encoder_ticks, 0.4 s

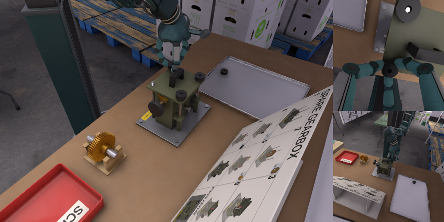R joints 69 8 100 42 -107 97, 264 -285 161, 0 0 -100, -89 -46 0, 23, tips 0 -18 150, 18 11 152, -17 10 151. Torso joints 805. Base. Camera 120 -893 571, 14 69 -70, 98 -19 1
2833,2135,3187,2525,827,3152,23,0,-18,150,18,11,152,-17,10,151,805,0,0,2048

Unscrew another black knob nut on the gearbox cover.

2834,2139,3184,2525,827,3154,27,0,-21,151,20,11,152,-18,10,152,805,0,0,2048
